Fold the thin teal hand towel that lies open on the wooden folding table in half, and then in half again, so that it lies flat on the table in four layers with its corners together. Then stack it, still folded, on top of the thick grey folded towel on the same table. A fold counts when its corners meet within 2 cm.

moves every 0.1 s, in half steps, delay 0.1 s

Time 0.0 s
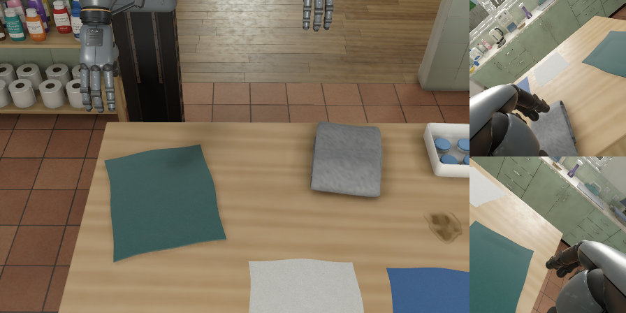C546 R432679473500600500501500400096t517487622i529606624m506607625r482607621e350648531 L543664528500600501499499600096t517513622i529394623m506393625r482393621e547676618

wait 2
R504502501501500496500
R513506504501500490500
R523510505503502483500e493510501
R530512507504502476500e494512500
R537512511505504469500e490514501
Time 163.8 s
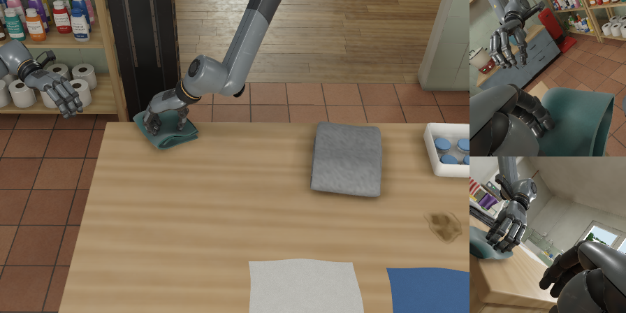C546 R394724508549577458558436450030t517524623i526570625m506570625r485571621e313628551 L456730501498600502599503485040t517481624i526425624m506425625r485425621e523631548

L501504501500492500500
L501504501500486500500
L501504501500476500500
L503506503500468500500
L503504503500464500500
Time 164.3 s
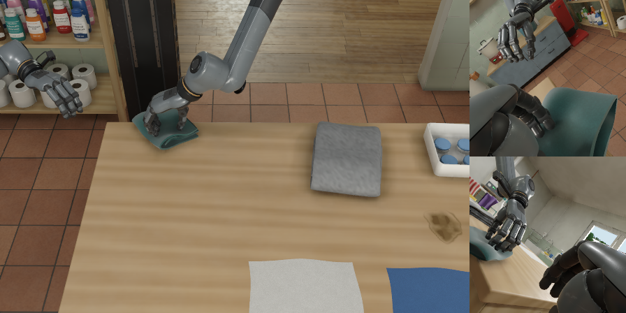C546 R394724508549577458558436450030t517524623i526570625m506570625r485571621e313628551 L456730501498600502600502498040t516481623i526425624m506425625r485425621e525630550

L504504504500462500500i500499501
L504504504500462500500
L504504504501460501500
L506504506501460501500
L507504507500462500500m500501500
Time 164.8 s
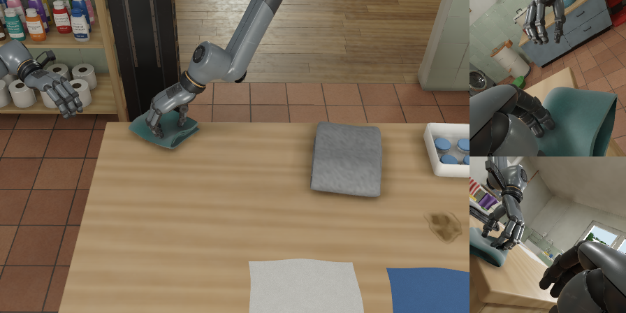C546 R394724508549577458558436450030t517524623i526570625m506570625r485571621e313628551 L457730501497600501594503533040t516481623i526425625m506424625r485425621e530628554

L507504507500462500500t502501501
L507504510500460500500t502502500i500500499
L507504510500460500500
L507504510500462500500m500501499
L509504511500464500500
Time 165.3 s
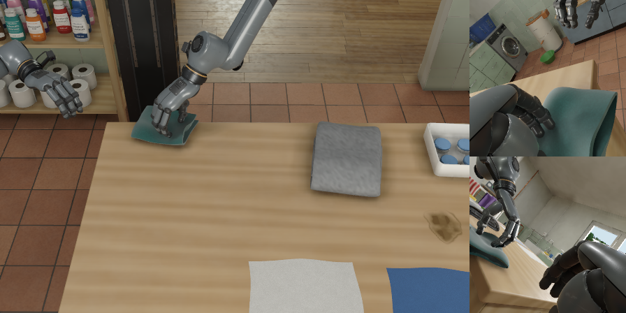C546 R394724508549577458558436450030t517524623i526570625m506570625r485571621e313628551 L458729503497600499577503564040t517481623i526425624m506425625r485425621e532623556

L509504511503466500500t502502501
L509504508503472500500m500501500
L507504507500478500500
Lt501502500
hold
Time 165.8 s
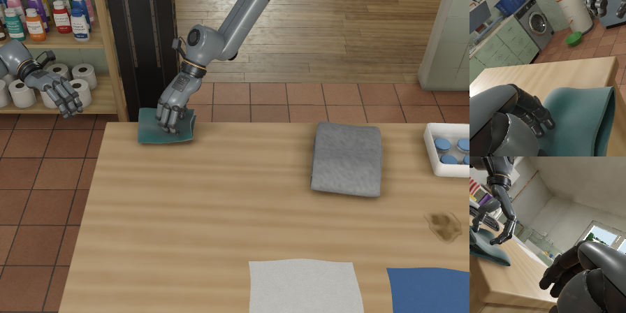C546 R394724508549577458558436450030t517524623i526570625m506570625r485571621e313628551 L459729505497600499559503581040t518481624i526425624m506425624r485425621e532620556

L503504503500498500500t500502500
Lm500500501
L501504501i500500501
L501502501t500505501i500498501m500497501r500497500
L501486504497498503500t500506500i500497500m500496500
L503468508493498504500t499505500m500497500r500499500
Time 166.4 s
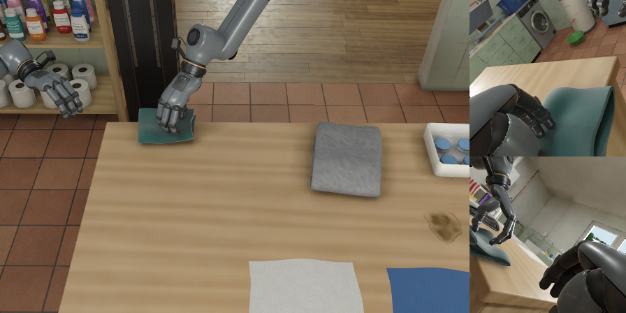C546 R394724508549577458558436450030t517524623i526570625m506570625r485571621e313628551 L460729505497600499558503581041t518482624i526425625m506425625r485424621e532620557

L503468517487494507500t499507500i500495500m500495500r500497500
L502478524483490511500t499502500i500498500m500498500r500498500
L500490531479486513500t500502500i500497500m500497500r500496500
L502496535476484513500m500498500r500497500
L500498537476482513500t500502500i500497500m500497500r500496500
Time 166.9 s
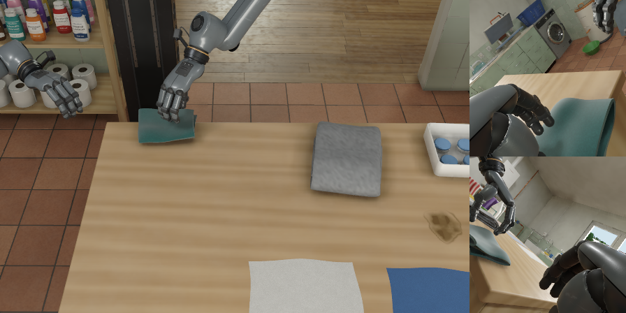C546 R394724508549577458558436450030t517524623i526570625m506570625r485571621e313628551 L460723510490598485552518584052t517488624i527420625m506420625r484420621e539624567

L499500535475482511500t500501500e509532523
L499502535475482511500t500502500i500497500m500497500r500497500e504532516
L499506533473484513500e502540513
L500514525472486512500t500502500i500498500m500498500r500498500e494548503
L502524518470488510500t500502500m500498500
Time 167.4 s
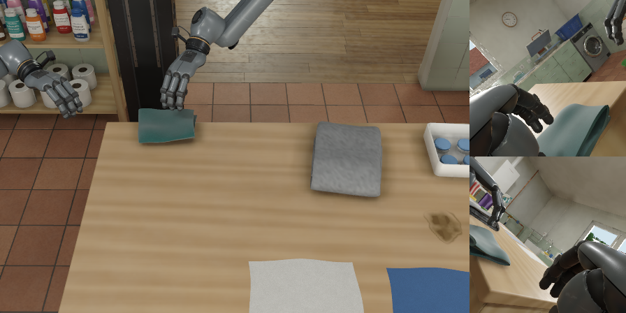C546 R394724508549577458558436450030t517524623i526570625m506570625r485571621e313628551 L459723518484590460534543583058t517491624i527416625m506416625r484415621e542633574

L503528514470488510500i500499500r500499500
L503528514470488510500i500499500r500499500
L500526514472488509500t500501500
L500528514470490507500i500499500m500499500r500499500
L500526511470490507500
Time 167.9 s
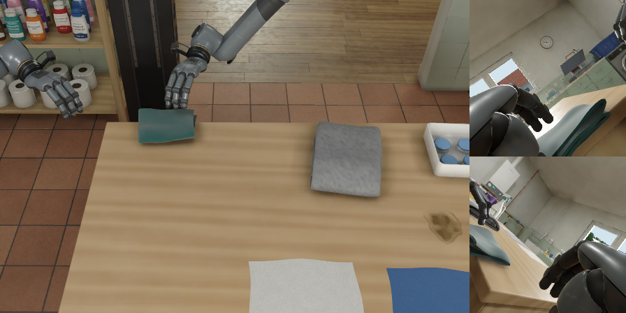C546 R394724508549577458558436450030t517524623i526570625m506570625r485571621e313628551 L460729522482574435520568571062t517492624i527414625m506414625r484414621e538650574

L501524507473490507500
L500516497479494504500
L496506487483496503500
L493500479486498503500
L494498475486500503500i500501500m500501500r500501500e482514485
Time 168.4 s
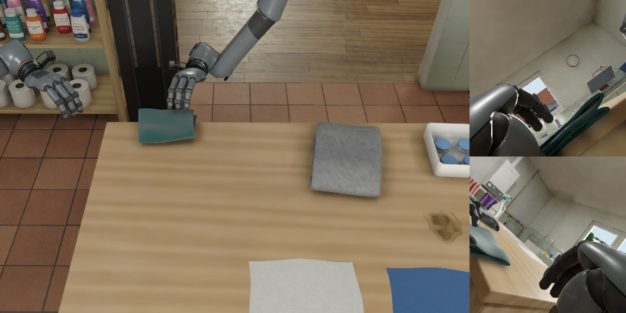C546 R394724508549577458558436450030t517524623i526570625m506570625r485571621e313628551 L459733521484555418511583554063t517493624i527414625m506413625r484413621e531663575

L494496472486500503500t500497500i500502500
L493498473489500503500t500500499i500501500
R500500500 L496498484493500501500
Lt500501500i500499500
hold
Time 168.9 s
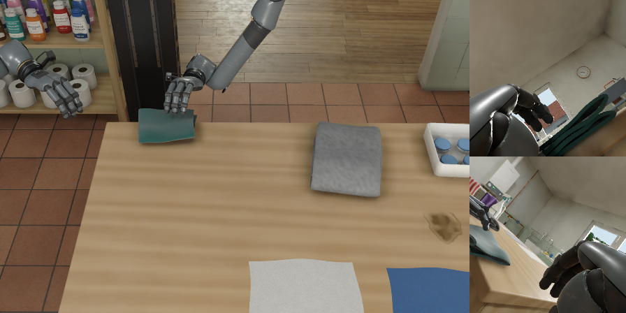C546 R394724508549577458558436450030t517524623i526570625m506570625r485571621e313628551 L458732515482545413509589545061t517492623i527415625m506414625r484414621e527667572

hold
L500504500t500499500r500503500
L501508501t501493500i500503500m500502500r501506500
Lt500498500i500502500r500502500
Lt500495500i500505500m500505500r500505500
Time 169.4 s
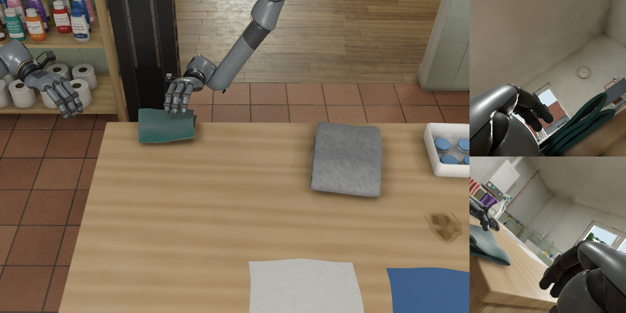C546 R394724508549577458558436450030t517524623i526570625m506570625r485571621e313628551 L458733515483545413509589544060t517491624i527415625m506414625r484417621e527667572

Lt500496500i500505500m500505500r500505500
Lm500505500
Lt500496500i500505500m500505500r500505500
Lt500496500i500505500m500505500r500505500
Li500505500m500505500r500505500
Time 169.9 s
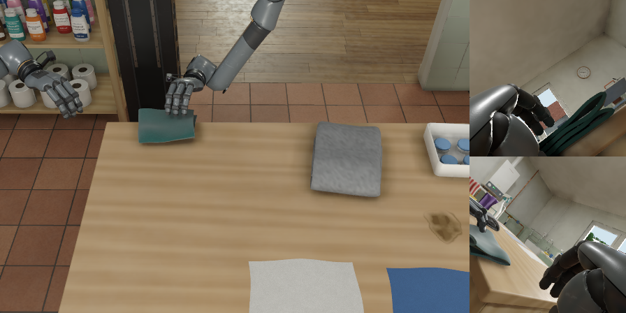C546 R394724508549577458558436450030t517524623i526570625m506570625r485571621e313628551 L458733515483545413509589545047t517485624i526421625m506421625r485424621e526667572

Lt500496500i499505500m500505500r500505500
Lt500496500i499506500m500505500r500505500
Lt500496500i499506500m500505500r500505500
Lt500496500i499506500m500505500r500505500
Lt500495500i499506500m500506500r500505500
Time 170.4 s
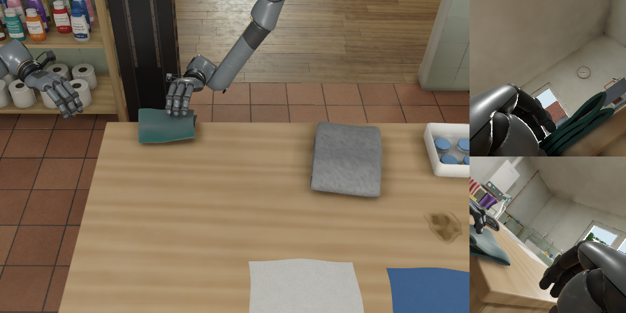C546 R394724508549577458558436450030t517524623i526570625m506570625r485571621e313628551 L458733515483545413509589545033t517479624i526430625m506429625r486432621e526667572

Lt500495500i499506500m500506500r500505500
Lt500495500i499506500m500506500r500505500
Lt500495500i499507500m500506500r500505500
Lt500495500i499508499m500506499r500505500
Lt500494500i499509499m500507499r501506500
